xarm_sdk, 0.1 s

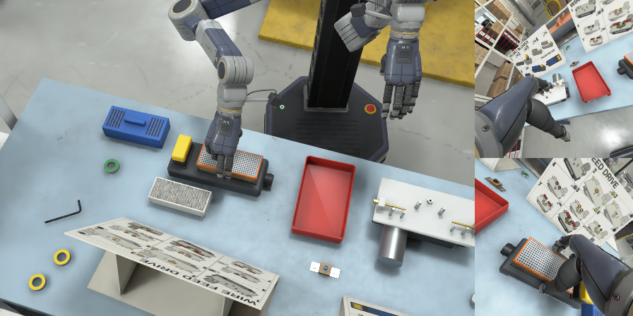R 550 -354 949, 0 0 -100, 97 -23 0, 83, tips 15 -2 124, 24 96 125, 6 96 126, -10 40 66, -22 39 60. L 476 -4 1141, 0 0 -100, -100 0 0, 96, tips 15 12 123, 21 -106 124, 4 -106 125, -13 -107 122, -28 -104 102. Camera 1210 -299 2165, -48 -3 -88, -4 100 -1
right.set_servo_cartesian([550.2, -354.0, 949.0, -179.8, -0.2, 76.6])
right.set_gripper_position(737)
right.move_thumb(14.8, -2.4, 124.4)
right.move_index(23.5, 96.0, 125.3)
right.move_middle(6.5, 95.8, 125.6)
right.move_ring(-9.9, 40.2, 66.4)
right.move_little(-21.7, 39.3, 59.9)
left.set_servo_cartesian([476.2, -4.2, 1140.8, 179.8, 0.1, -90.0])
left.set_gripper_position(850)
left.move_thumb(15.0, 12.0, 123.1)
left.move_index(21.1, -105.7, 124.2)
left.move_middle(4.0, -106.2, 125.3)
left.move_ring(-12.5, -106.9, 121.5)
left.move_little(-28.1, -104.4, 102.2)

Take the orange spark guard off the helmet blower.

right.set_servo_cartesian([549.9, -354.5, 944.0, -179.9, -0.2, 76.6])
right.set_gripper_position(740)
right.move_thumb(14.9, -2.6, 124.4)
right.move_index(23.4, 95.5, 125.0)
right.move_middle(6.4, 96.0, 125.6)
right.move_ring(-9.9, 40.1, 66.5)
right.move_little(-21.5, 39.3, 60.0)
left.set_servo_cartesian([476.4, -4.2, 1140.8, 179.9, 0.1, -90.0])
